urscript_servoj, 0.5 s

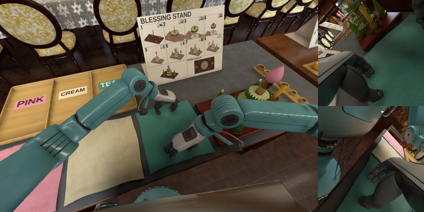R joints 56 55 -77 133 73 -56 -29, 291 -109 17, 1 0 -100, -15 99 0, 46, tips 15 16 124, 21 78 125, 4 78 125. L joints 55 6 -58 85 55 -70 -21, 469 -83 17, 0 0 -100, -19 98 0, 44, tips 15 -17 124, 21 -76 125, 4 -76 125. Torso joints 264. Base. Head -8 55. Camera 157 -10 507, 57 -8 -82, -14 -99 0
servoj([0.9857, 0.9626, -1.3502, 2.3166, 1.2816, -0.9693, -0.5042]) # right
rq_move(132) # right
set_thumb([0.015, 0.016, 0.124]) # right
set_index([0.021, 0.078, 0.125]) # right
set_middle([0.004, 0.078, 0.125]) # right
servoj([0.9649, 0.1051, -1.0113, 1.4756, 0.9565, -1.2166, -0.3662]) # left
rq_move(139) # left
set_thumb([0.015, -0.017, 0.124]) # left
set_index([0.021, -0.076, 0.125]) # left
set_middle([0.004, -0.076, 0.125]) # left
set_torso([0.264])
set_base([0.000, 0.000, 0.0000])
set_head([-0.1390, 0.9606])

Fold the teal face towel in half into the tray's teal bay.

servoj([0.9815, 0.9601, -1.3531, 2.3087, 1.2796, -0.9658, -0.5101]) # right
rq_move(155) # right
set_thumb([0.015, 0.021, 0.124]) # right
set_index([0.021, 0.073, 0.125]) # right
set_middle([0.004, 0.072, 0.125]) # right
servoj([0.9610, 0.1032, -1.0139, 1.4642, 0.9560, -1.2088, -0.3748]) # left
rq_move(183) # left
set_thumb([0.015, -0.023, 0.125]) # left
set_index([0.021, -0.068, 0.126]) # left
set_middle([0.004, -0.072, 0.126]) # left
